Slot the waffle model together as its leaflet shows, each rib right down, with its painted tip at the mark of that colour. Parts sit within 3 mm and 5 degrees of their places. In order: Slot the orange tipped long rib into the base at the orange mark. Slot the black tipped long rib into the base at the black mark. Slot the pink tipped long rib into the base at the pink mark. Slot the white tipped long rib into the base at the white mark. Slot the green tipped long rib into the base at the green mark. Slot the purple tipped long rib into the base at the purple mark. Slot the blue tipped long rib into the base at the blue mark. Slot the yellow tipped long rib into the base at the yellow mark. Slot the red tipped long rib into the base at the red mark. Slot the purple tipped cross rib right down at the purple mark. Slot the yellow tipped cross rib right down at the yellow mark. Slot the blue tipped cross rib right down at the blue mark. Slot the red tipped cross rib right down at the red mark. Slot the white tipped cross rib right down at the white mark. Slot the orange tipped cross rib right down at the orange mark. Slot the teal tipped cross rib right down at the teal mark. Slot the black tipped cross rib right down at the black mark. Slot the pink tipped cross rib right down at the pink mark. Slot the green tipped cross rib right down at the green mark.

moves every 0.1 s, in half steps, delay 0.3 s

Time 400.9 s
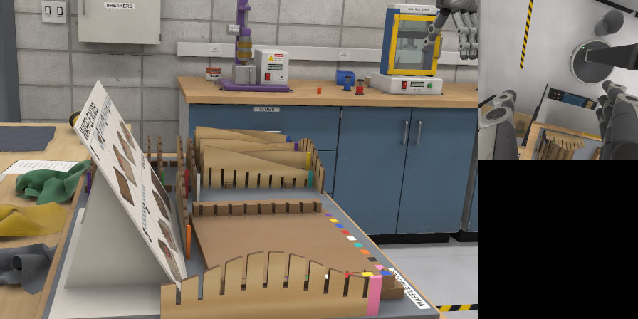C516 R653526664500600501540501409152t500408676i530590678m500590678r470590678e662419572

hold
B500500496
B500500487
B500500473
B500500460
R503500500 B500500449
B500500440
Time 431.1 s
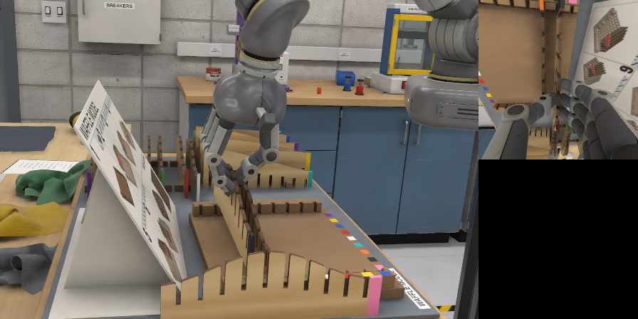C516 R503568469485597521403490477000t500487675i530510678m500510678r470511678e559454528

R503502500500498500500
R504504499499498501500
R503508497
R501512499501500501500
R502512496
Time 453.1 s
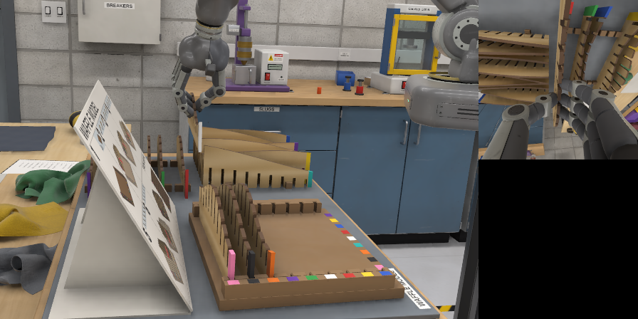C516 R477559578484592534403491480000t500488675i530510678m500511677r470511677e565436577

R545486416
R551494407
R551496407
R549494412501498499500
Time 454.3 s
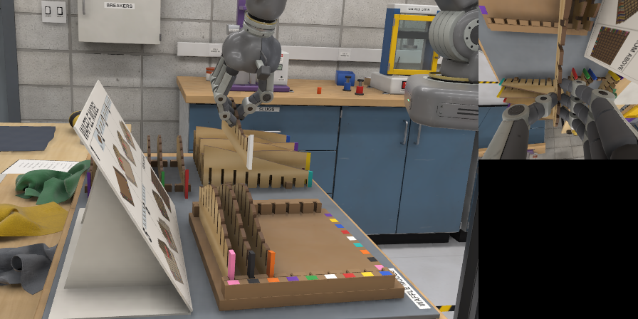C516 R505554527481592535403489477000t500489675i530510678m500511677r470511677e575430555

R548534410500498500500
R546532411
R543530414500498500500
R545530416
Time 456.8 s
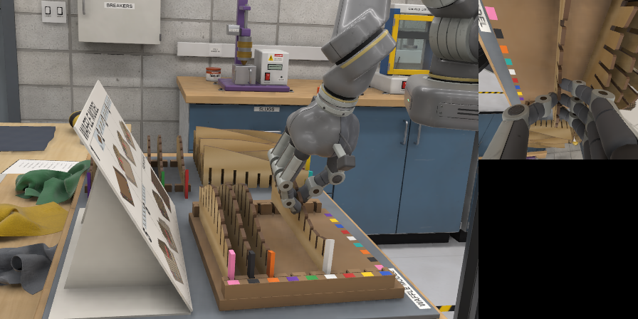C516 R531578478481592535404489474000t500488675i530510678m500511677r470511677e567449524

hold
hold
hold
R500504497
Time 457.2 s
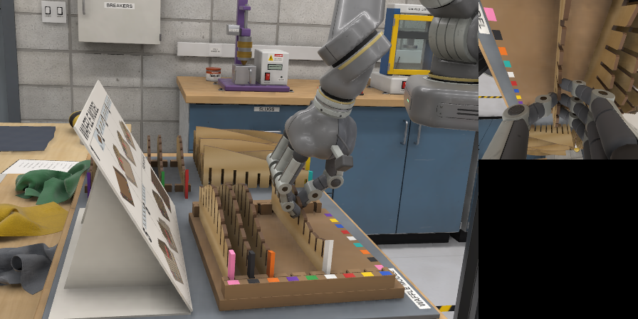C516 R531580479481593532404489475000t500488675i530510678m500511677r470511677e566449527

R500508497500498500500i500484493
R499510496
R500510497
hold
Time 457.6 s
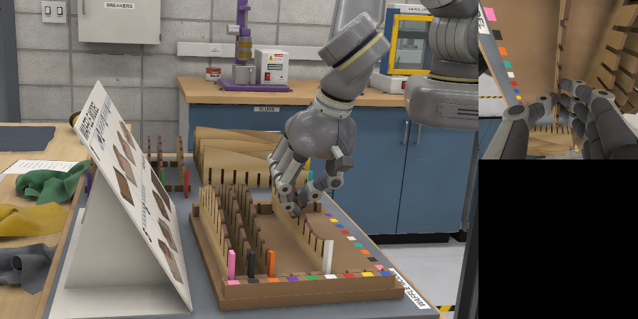C516 R531580479481593532404489475000t500488675i530511678m500511677r470511677e565449527

hold
hold
R500500497t500513494i500492497m500492497r500492497
Rt500499500i500499500m500499500r500499500
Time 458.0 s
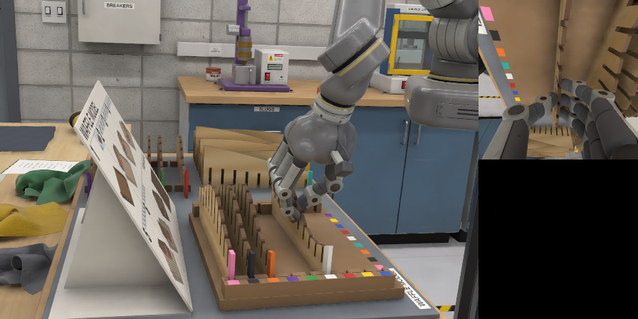C516 R531582479481593532404489474000t500488675i530511678m500511677r470511677e565450526

Rt500498500i500501500m500502500r500501500
Rt500498500i500503500m500503500r500503500
Rt500498500i500504500m500504500r500504500
R501500499
Rm500501500
Rt500499500r500500499
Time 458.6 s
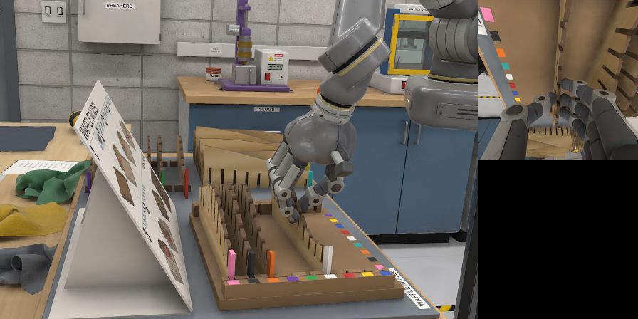C516 R531582478481593532404489474005t500485676i530513678m500513678r470513677e565450526

Rt500498500i500501500m500501500r500501500
hold
Rt500498500r500501501
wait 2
R500474500t500497500i500503500m500503500r500503500
R496450504
R483440523r500502500
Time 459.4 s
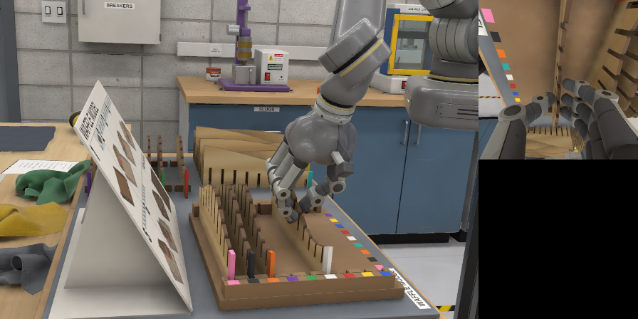C516 R531582478481593532404489474010t500482676i530516678m500516678r470516678e565450526

R468444545499502499500
R453460564497502497500
R444480578
R441490587499502499500
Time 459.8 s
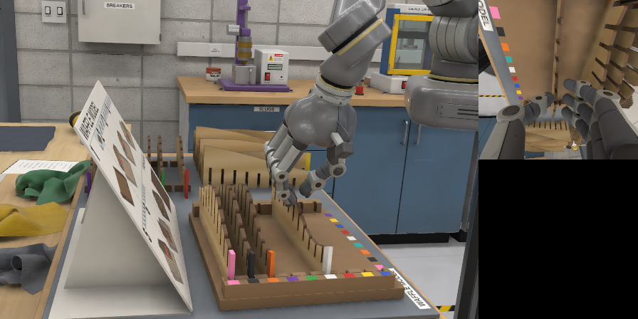C516 R529573480481593532404489474015t500480676i530518678m500518678r470518678e568445530

R441492587497502497500
R442496588497502497500e486490556
R441502587e483496553
R441506584497502500500
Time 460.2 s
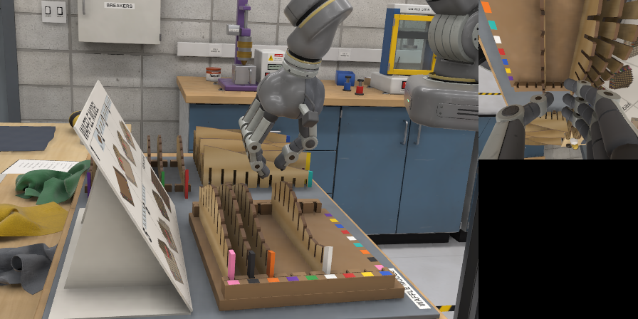C516 R516567499483594530404490475016t500479676i530519678m500519678r470518678e567438545

R441506581496502498500
R440506582
R440506585499502499500
R441504584497502497500
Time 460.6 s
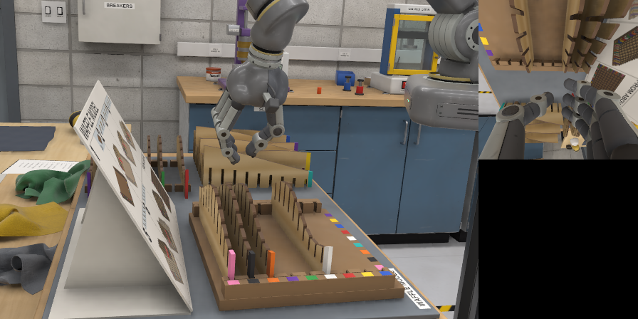C516 R505568515484595528403491476016t500479676i530519678m500519678r470518678e564438553

R441504584
R439506588497502500500
R439506588497502500500
R439504588496502498500
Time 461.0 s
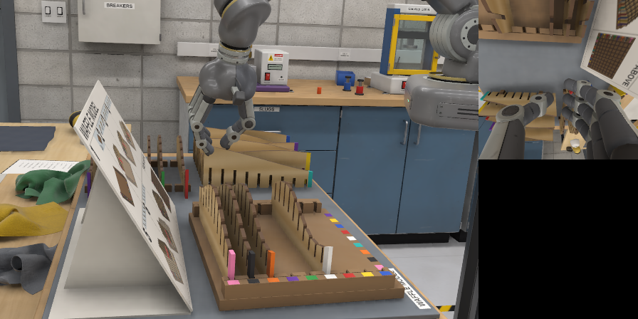C516 R490569536487596526403493478016t500479676i530519678m500519678r470518678e560440565

R439502588
R441504589497500500500
R441508589497502500500e475534550
R439512588497502500500
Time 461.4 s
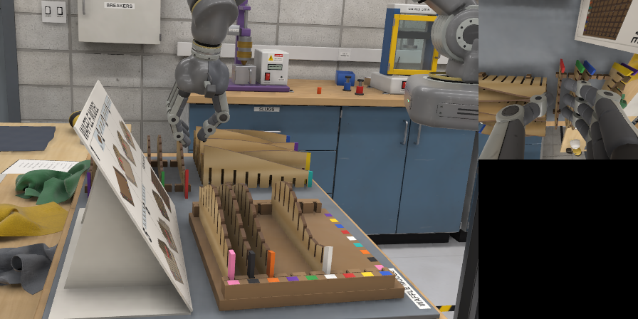C516 R478570553488596524402493479016t500479676i530519678m500519678r470518678e556444572

R440512582499502499500
R450510564499500499500
R464510549
R477510532499500501500
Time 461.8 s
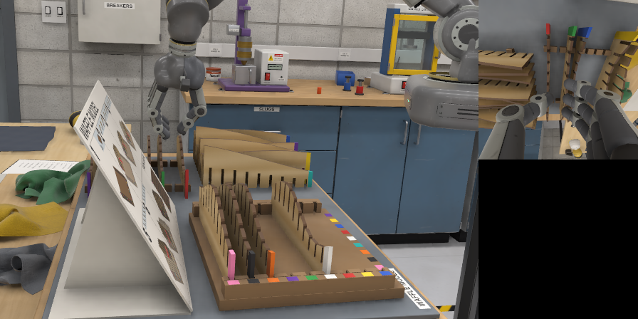C516 R463572575490597522402494481016t500479676i530519678m500519678r470518678e549453584

R489510515
R496506504
hold
hold
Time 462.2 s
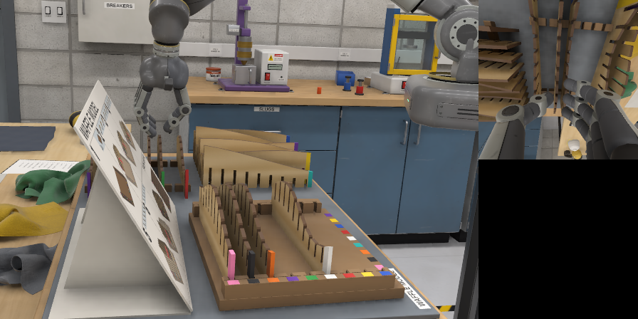C516 R456574584491597521402495481016t500479676i530519678m500519678r470518678e546458587

hold
hold
R504514502500500503500
R507528502
R504534502500500503500
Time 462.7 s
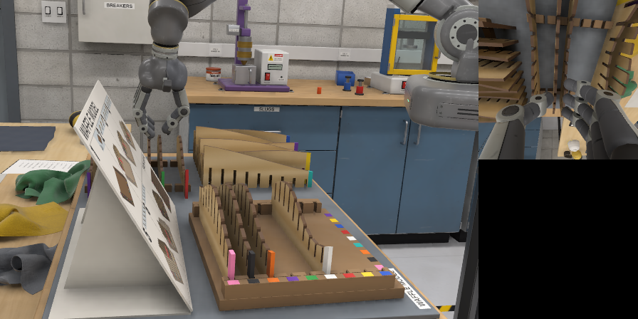C516 R455575584490597521402494481016t500479676i530519678m500519678r470518678e546459588

R499532499
R500524497
R501514499
R501506501
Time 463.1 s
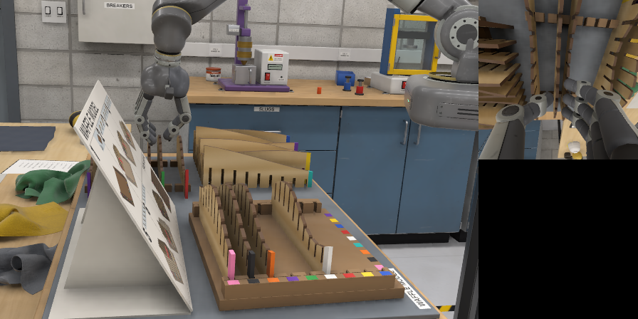C516 R456580585489597521402493481016t500479676i530519678m500519678r470518678e546460588

R501502501
hold
hold
hold
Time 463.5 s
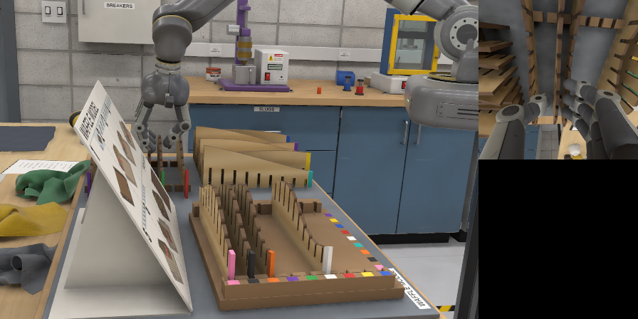C516 R456584584489597521402493481016t500479676i530519678m500519678r470518678e544461588

Rt500505500i500494500m500495500r500495500
hold
Ri500494500m500495500
Rt500505500i500494499m500495500r500495500
Rt500505500i500494499m500495500r500495500
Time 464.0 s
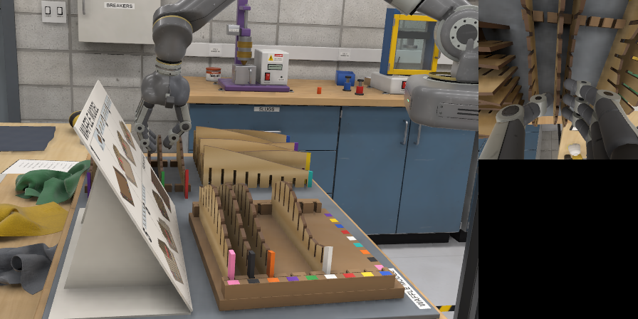C516 R456584584489597521402493481015t500480676i530518678m500518678r470518678e544461588

Rt500505500i500494500m500495500r500495500
R500492500t500499500i500500499m500495500r500499500
R499480499t500511495i500495497m500495497r500495497
R499454499t500521489i500489494m500490495r500490495
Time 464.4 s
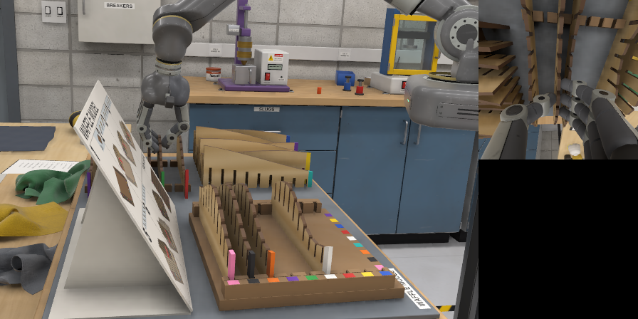C516 R456584584489597521402493481004t500485676i530511678m500512678r470512678e544461588

R501420499t500530483i500485493m500487493r500486493
R501410499m500486494
R501428499t500527485e521472502
R499456499e513486505
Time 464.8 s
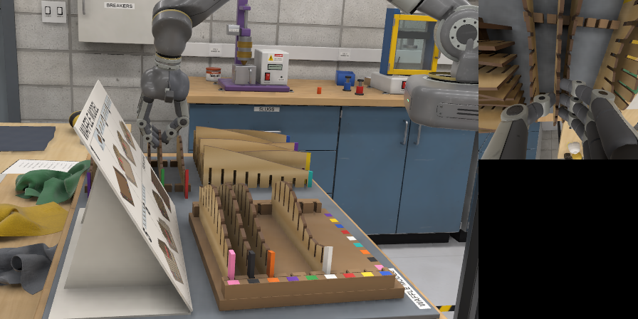C516 R456579584489597521402493481001t500486676i530510677m500510678r470510677e546459588

R499476501
R500486500
hold
hold
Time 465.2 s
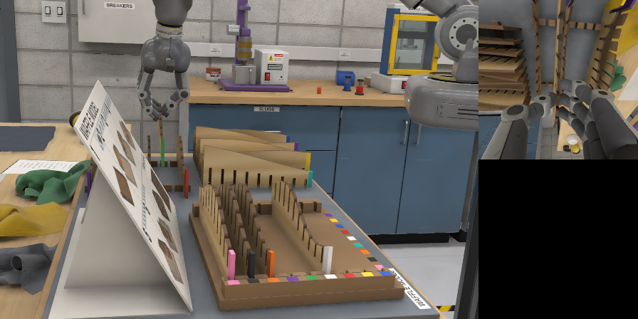C516 R456563584488597521402492481000t500487675i530510677m500510678r470510677e551452588

hold
hold
R514494479
R530488456
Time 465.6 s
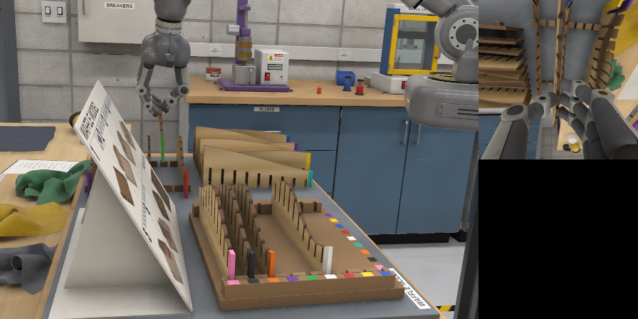C516 R456561584488597521402493481000t500487675i530510677m500510678r470510677e551451588

R544482433
R553480419500498500500
R556480416
R553480416
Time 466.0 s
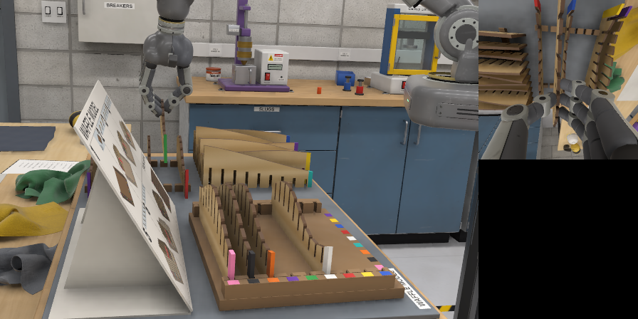C516 R460560578488597521402492481000t500487675i530510677m500510678r470510677e555447584

R555478415500498500500
R556474413
R558474412
R555478412499500499500e524478473
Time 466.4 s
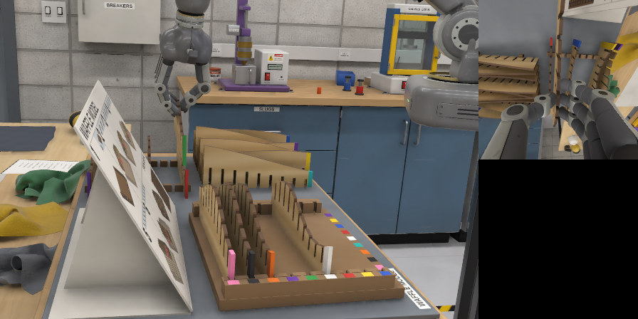C516 R472556559488597521402492480000t500487675i530510677m500510678r470510677e562439576

R555480412e524482476
R558478415500498500500e525482471
R559482413
R559488413
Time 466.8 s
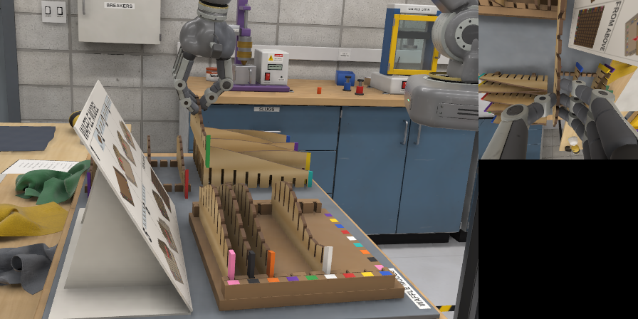C516 R483551542487597520403491479000t500487675i530510677m500510678r470510677e567434571

R559498413499498499500
R558506415
R558512415
R556520413500498500500
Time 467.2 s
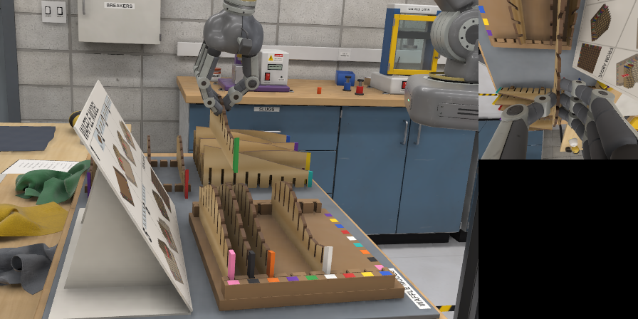C516 R498547520486597520403491478000t500487675i530510677m500510678r470510677e572431562

R552536417499498501500
R550552424
R548558429
R544558433499498499500
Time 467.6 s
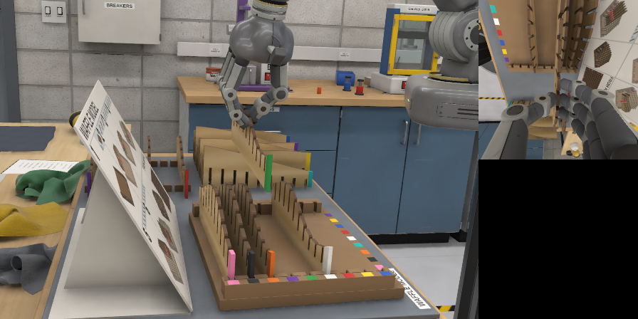C516 R511551501486597520403490476000t500487675i530510677m500510678r470510677e572433553

R535552446e478530464
R521544464499498501500e481526474
R512530481
R506516492i500486494m500486493r500487495
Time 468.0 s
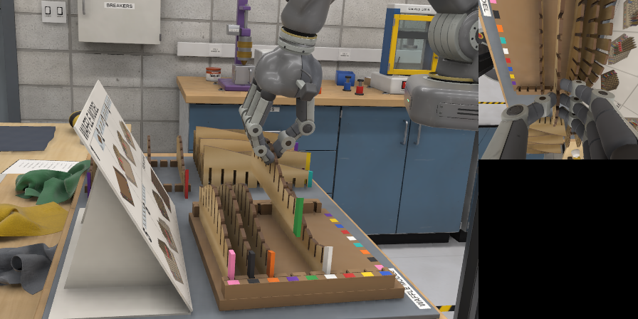C516 R520562487486597520403491476000t500487675i530510677m500510678r470510677e568437545

R503506497
R500502500
hold
hold
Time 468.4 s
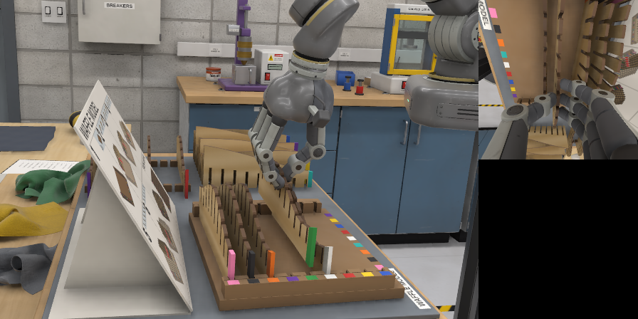C516 R523569482485597519404490476000t500487675i530510677m500510678r470510677e565442540

hold
R499498499
R499498496503502500500
R499500496
R500504497501500501500
R500510500
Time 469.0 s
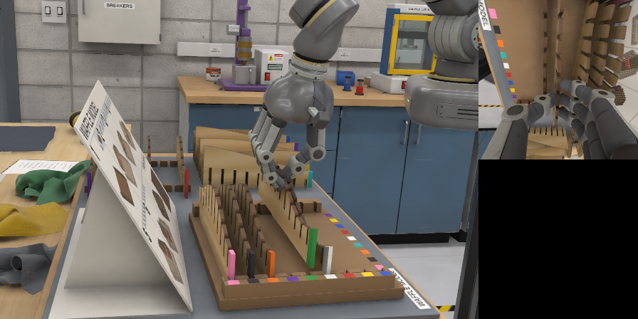C516 R523570481485597519404490475000t500487675i530510677m500510677r470510677e565442540

R501512499503500500500
R500512494500500500500
R502512493497500500500
R501514501492500500500
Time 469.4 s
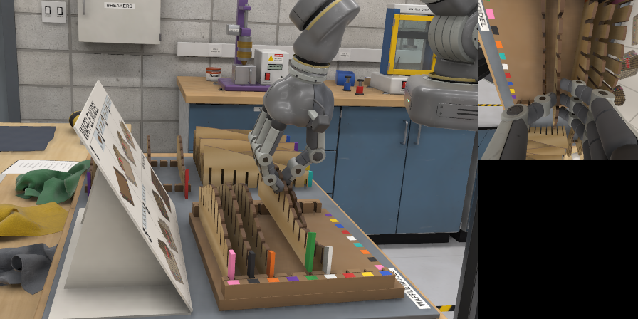C516 R523571481485597521403490476000t500487675i530510677m500510677r470510677e565443538

R500516506487500498500
R498510504
hold
hold
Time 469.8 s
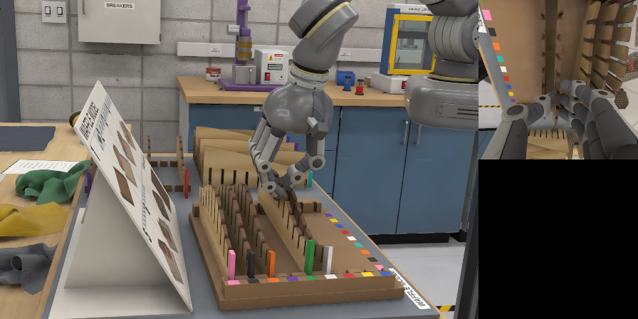C516 R523574481485597518403490477000t500487675i530510677m500510677r470510677e563444539

hold
hold
R500504500497500500500
R499506501496500498500
